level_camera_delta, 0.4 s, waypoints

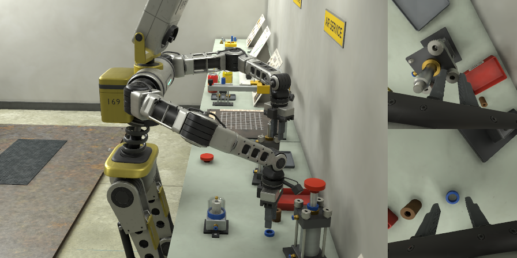R 241 811 1382, 0 100 0, -38 0 -92, 50. L 313 666 1753, 0 100 0, 60 0 -80, 24. Base. Camera 865, 0 34 94, 100 0 0

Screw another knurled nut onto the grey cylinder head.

R500500500 L500500499500603500476 B499500500
